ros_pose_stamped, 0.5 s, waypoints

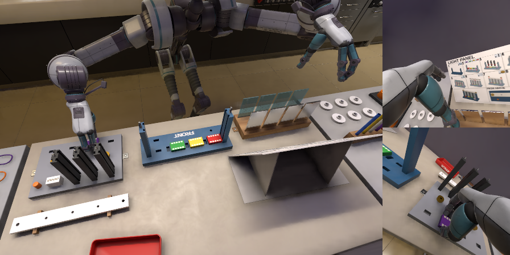R 569 -625 23, 1 -9 -100, 98 -18 3, 32, tips 21 31 153, 30 83 155, 6 84 154. L 790 200 281, 22 -8 -97, -95 -24 -20, 119, tips 21 14 152, 30 -130 154, 6 -130 154. Camera 1136 -459 669, -57 27 -78, 40 91 2
right_pose: {position: {x: 0.5693, y: -0.6253, z: 0.0232}, orientation: {x: 0.766, y: 0.641, z: -0.023, w: 0.037}}
right_gripper: {position: 0.0319}
right_thumb: {thumb_x: 0.0210, thumb_y: 0.0312, thumb_z: 0.1531}
right_index: {index_x: 0.0298, index_y: 0.0830, index_z: 0.1547}
right_middle: {middle_x: 0.0062, middle_y: 0.0840, middle_z: 0.1542}
left_pose: {position: {x: 0.7899, y: 0.2005, z: 0.2811}, orientation: {x: -0.780, y: 0.614, z: -0.115, w: 0.036}}
left_gripper: {position: 0.1190}
left_thumb: {thumb_x: 0.0214, thumb_y: 0.0135, thumb_z: 0.1519}
left_index: {index_x: 0.0299, index_y: -0.1296, index_z: 0.1536}
left_middle: {middle_x: 0.0058, middle_y: -0.1301, middle_z: 0.1545}

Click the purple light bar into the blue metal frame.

right_pose: {position: {x: 0.5698, y: -0.6252, z: 0.0379}, orientation: {x: 0.766, y: 0.641, z: -0.023, w: 0.037}}
right_gripper: {position: 0.0173}
right_thumb: {thumb_x: 0.0241, thumb_y: 0.0589, thumb_z: 0.1452}
right_index: {index_x: 0.0294, index_y: 0.0640, index_z: 0.1489}
right_middle: {middle_x: 0.0063, middle_y: 0.0744, middle_z: 0.1513}
left_pose: {position: {x: 0.7899, y: 0.2003, z: 0.2811}, orientation: {x: -0.780, y: 0.614, z: -0.115, w: 0.036}}
